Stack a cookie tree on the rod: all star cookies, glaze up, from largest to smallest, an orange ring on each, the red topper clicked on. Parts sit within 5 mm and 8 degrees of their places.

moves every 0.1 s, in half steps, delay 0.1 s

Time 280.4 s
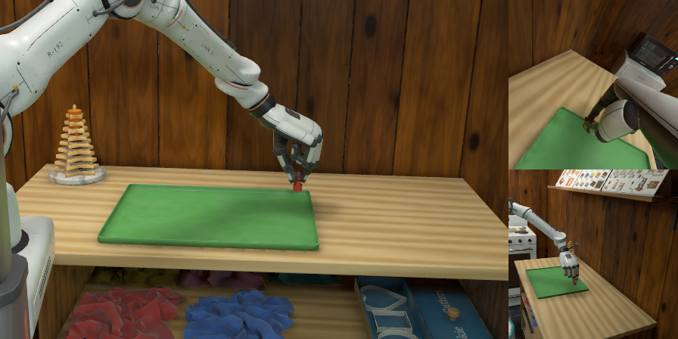C518 R530625637506599514600494499000t521554676i523577678m509564589r486560580l469559572e439517549

R466436510500488500500
R441438518500478500500
R421444524498470501500
R409454529499466503500
R401460531501464502500
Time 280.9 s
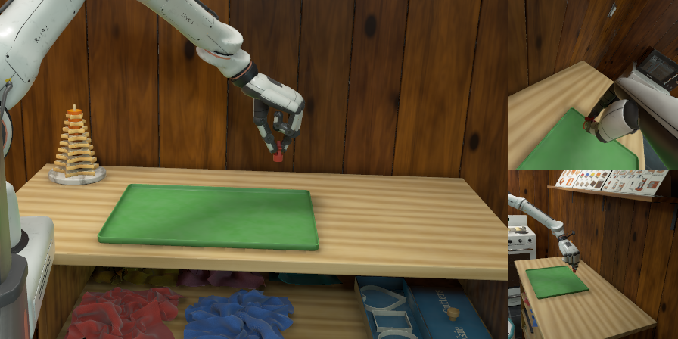C518 R516609642503599514598494518000t521554676i523577678m509564589r486560580l469559572e431505543

R399466530501462502500
R400468532501462502500
R400472532499462503500
R396474534499462503500
R396474534501462502500
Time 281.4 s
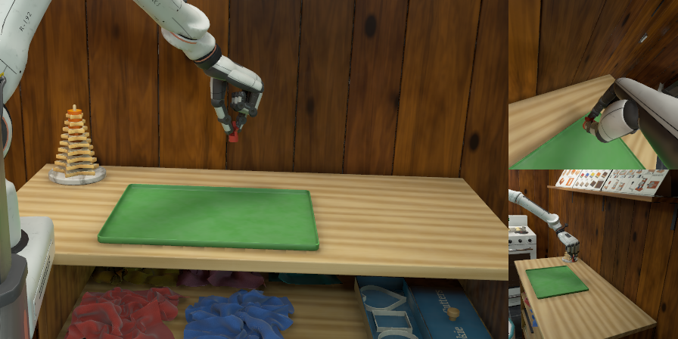C518 R489601651498599514586494550000t521554676i523577678m509564589r486560580l469559572e421496537

R395476533501460502500
R395478533499460503500
R396480534499460503500
R396478537502460503500
R397480536502462503500
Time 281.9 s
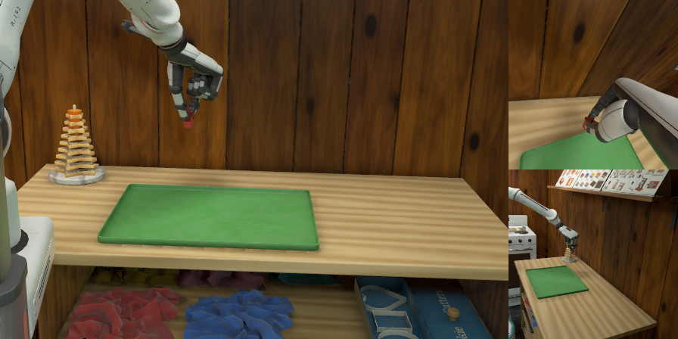C518 R461595661494599512563494578000t521554676i523577678m509564589r486560580l469559572e414492535

R396480534501462502500
R395480535499462503500
R395480535500462504500
R397482536502464503500
R395484535502464503500
